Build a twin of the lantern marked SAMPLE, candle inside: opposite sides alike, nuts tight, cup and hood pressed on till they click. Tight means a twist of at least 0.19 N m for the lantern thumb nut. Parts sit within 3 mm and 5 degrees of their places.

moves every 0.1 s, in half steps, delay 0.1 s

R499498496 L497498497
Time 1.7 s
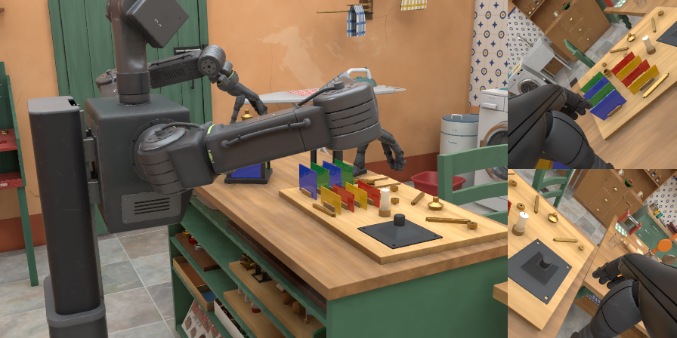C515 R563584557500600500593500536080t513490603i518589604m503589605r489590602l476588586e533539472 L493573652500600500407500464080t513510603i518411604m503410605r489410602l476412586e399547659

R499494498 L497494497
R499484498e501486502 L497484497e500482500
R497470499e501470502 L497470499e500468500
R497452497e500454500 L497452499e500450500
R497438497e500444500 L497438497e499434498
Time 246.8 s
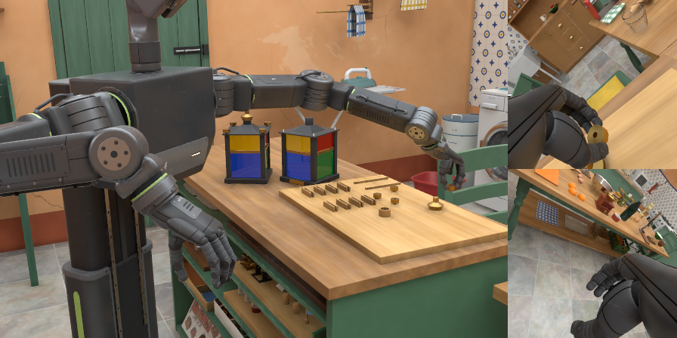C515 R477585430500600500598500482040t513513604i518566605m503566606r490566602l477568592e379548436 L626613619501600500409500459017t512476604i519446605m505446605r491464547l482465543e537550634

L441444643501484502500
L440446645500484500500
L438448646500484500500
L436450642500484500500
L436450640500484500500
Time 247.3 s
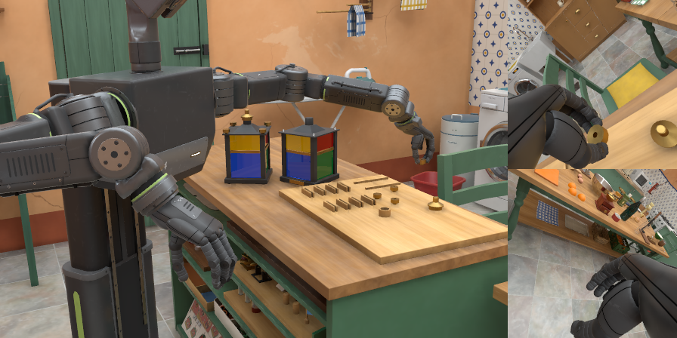C515 R477585430500600500598500482040t513513604i518566605m503566606r490566602l477568592e379548436 L614602648500600500414500449017t512476604i519446605m505446605r492464547l482465543e522547652

L435450637500484500500
Re503500501 L432450635501484502500e433504540
L428452635501484502500e433508534
L425454633500484500500
L421460634500484500500
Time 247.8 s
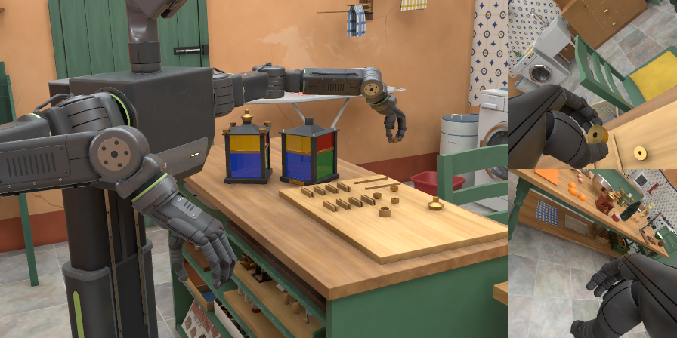C515 R477585430500600500598500482040t513513604i518566605m503566606r490566602l477568592e379548436 L599592678500600500421500439017t512476604i519446605m505446605r491464547l482465543e505547662

L419460635500484500500
L419460633500484500500
L416460632500484500500
L412462631502484499500
L408466632503484501500e471506509
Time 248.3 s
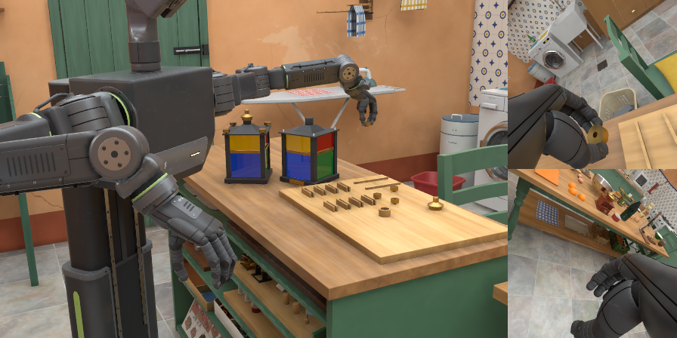C515 R477585430500600500598500482040t513513604i518566605m503566606r490566602l477568592e380547436 L585585703500600499427500432017t511476604i519446605m505446605r492464547l482465543e496547666

L407470631503484501500
L412484619500486500500
L424500598500490500500
L449520565
L472534532t503487496m500507497
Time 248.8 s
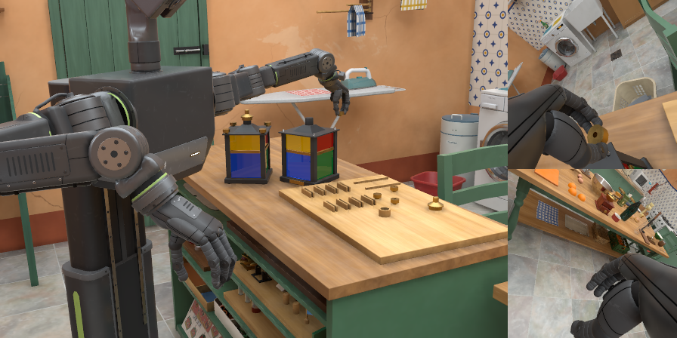C515 R477585430500600500598500482040t513513604i518566605m503566606r490566602l477568592e380547436 L568581727500600499433499425017t511476604i519446605m505446605r491464547l482465543e492548667

L490532509
hold
hold
hold
hold
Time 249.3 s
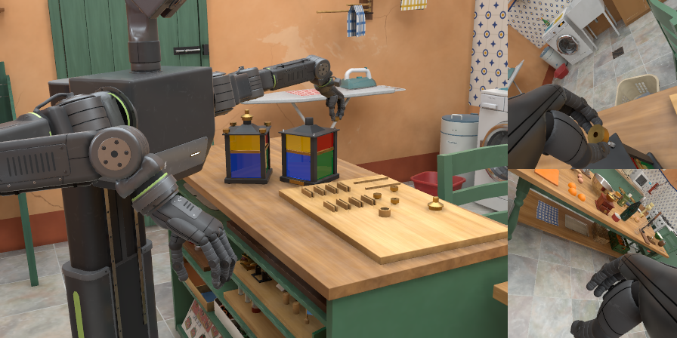C515 R477585430500600500598500482040t513513604i518566605m503566606r490566602l477568592e380547436 L566586729500600500434500425017t513476604i519446605m505447605r492464547l482465543e491549667

hold
hold
Lt500486496m500506498
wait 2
L496506501
L494514502
L492518502
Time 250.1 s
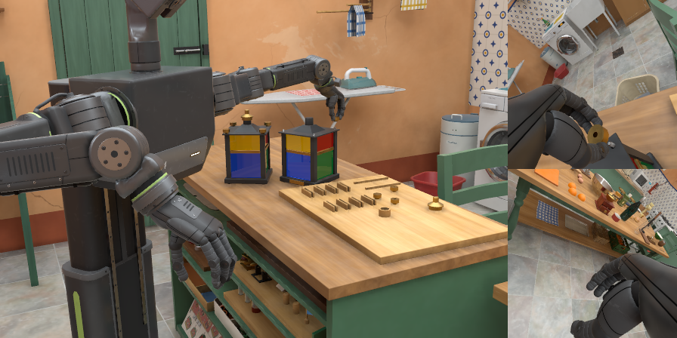C515 R477585430500600500598500482040t513513604i518566605m503566606r490566602l477568592e380547436 L566586729500600500434500425017t512476604i519446605m505446605r492464547l482465543e491549667

L494518502
L496516499
L497512499
L497512499
L498512501
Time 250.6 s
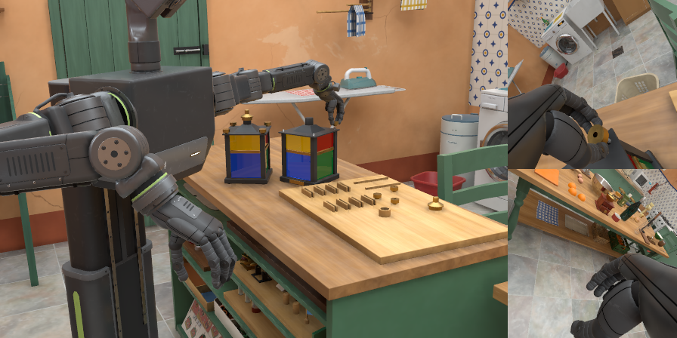C515 R477585430500600500598500482040t513513604i518566605m503566606r490566602l477568592e380547436 L565590730500600500434500425017t512476604i519446605m505446605r492464547l482465543e490550667

L496510499
L497508499
hold
hold
hold
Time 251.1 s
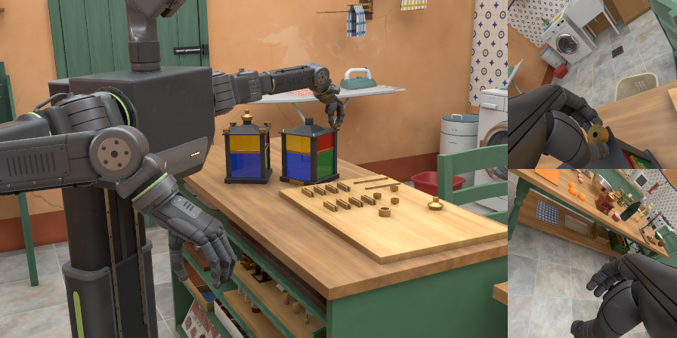C515 R477585430500600500598500482040t513513604i518566605m503566606r490566602l477568592e380547436 L565592730500600500434500425017t512476604i519446605m505446605r492464547l482465543e490551667

L497498499t501490497i499507498m500505498
L497496499t500497499i500502499m500502499
L496494499t500501500i500499500m500499500
L497490497t500501500i500499500m500499500
L503470489t500501500i500498500m500498500
L510450474t500499500i499500500m500500499
L529454438500502500500t500503500i500497500m500497500
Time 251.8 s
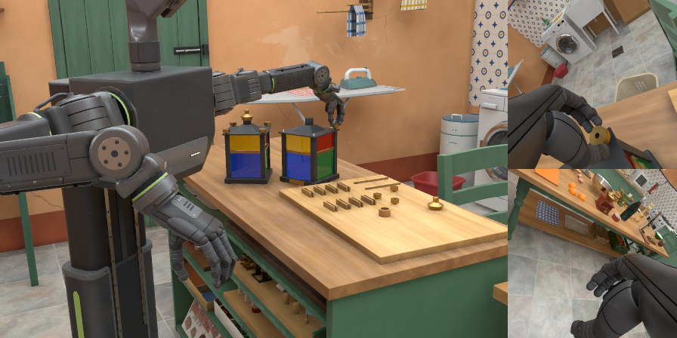C515 R477585430500600500598500482040t513513604i518566605m503566606r490566602l477568592e380547436 L566589728500600500434500425021t512478604i519444605m505444605r491464547l482465543e490550668

L547474403500506500500t500509500i500491500m500491500r500500502l500501501
L558506379500508500500r500502505l500502505
L563532368500510500500t501506500r500501503l500501503
L559552363500512500500r500501505e506512498
L557566362500512500500r500501504l501500501
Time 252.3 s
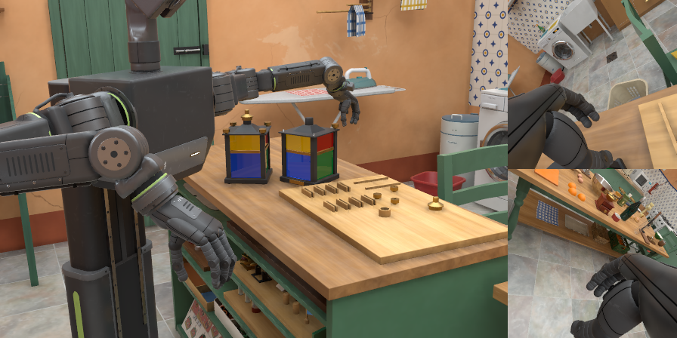C515 R477585430500600500598500482040t513513604i518566605m503566606r490566602l477568592e380547436 L576588709500600501431500428038t512486604i520435605m505435605r492465551l482467546e488549668

L553572363497512499500
L549576365497512499500t500501500l500500501
L546576368497512499500r500500501l500500501
L546576368498512501500l500500501
L544572368498512501500l500500501
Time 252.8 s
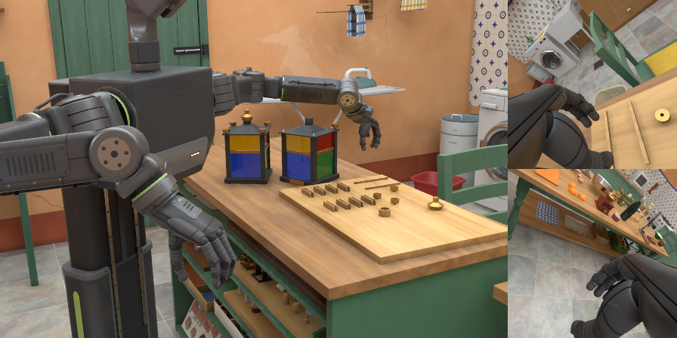C515 R477585430500600500598500482040t513513604i518566605m503566606r490566602l477568592e380547436 L586603682500600501425501433039t513487604i520435605m505435605r492466555l482467548e493550667

L542570369498512501500l500500501
L538570368498512501500l500500501
L532570370497512499500l500500501
L525558383499510498500
L521544403499508498500l501500501
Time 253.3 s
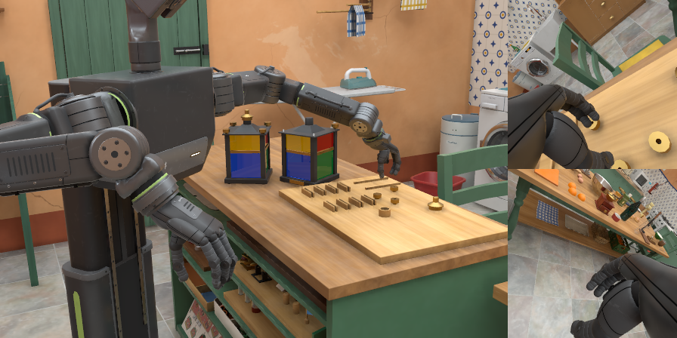C515 R477585430500600500598500482040t513513604i518566605m503566606r490566602l477568592e380547436 L595618656500600500420500440040t513487604i520435605m505435605r492466555l482467549e506548662

L513524435
hold
hold
L497500499
hold
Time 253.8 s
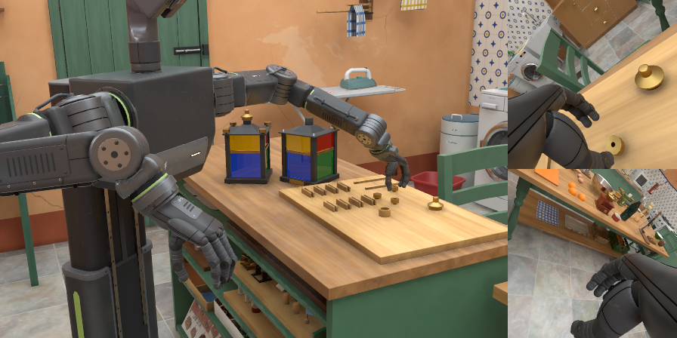C515 R477585430500600500598500482040t513513604i518566605m503566606r490566602l477568592e379548436 L598622645500600500419500442040t513487604i520435605m505435605r492466555l482467550e513548658

hold
L498520501
L496540499t500497500i500502500m500502500
L496554499t500496500
L496554501t500498500
